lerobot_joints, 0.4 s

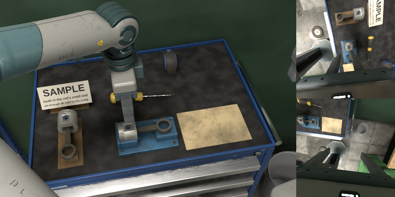R joints 123 38 -68 112 -47 115 -91, 401 -188 339, 0 0 -100, 0 -100 0, 128. L joints 141 38 -127 115 -56 75 150, 508 207 169, 1 0 -100, 100 1 1, 40. Torso joints 679. Camera -2 209 817, 64 -7 -77, -16 -99 -4
{"right_j1.pos": 122.7, "right_j2.pos": 38.2, "right_j3.pos": -68.1, "right_j4.pos": 111.6, "right_j5.pos": -46.7, "right_j6.pos": 114.9, "right_j7.pos": -91.2, "right_grip.pos": 100, "left_j1.pos": 140.9, "left_j2.pos": 37.9, "left_j3.pos": -126.6, "left_j4.pos": 115.4, "left_j5.pos": -55.5, "left_j6.pos": 74.6, "left_j7.pos": 150.5, "left_grip.pos": 31, "t1.pos": 679.5}

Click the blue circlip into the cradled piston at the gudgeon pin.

{"right_j1.pos": 122.7, "right_j2.pos": 38.1, "right_j3.pos": -68.2, "right_j4.pos": 111.5, "right_j5.pos": -46.8, "right_j6.pos": 115.0, "right_j7.pos": -91.2, "right_grip.pos": 100, "left_j1.pos": 142.9, "left_j2.pos": 38.3, "left_j3.pos": -125.6, "left_j4.pos": 115.5, "left_j5.pos": -53.4, "left_j6.pos": 76.8, "left_j7.pos": 150.4, "left_grip.pos": 31, "t1.pos": 679.4}
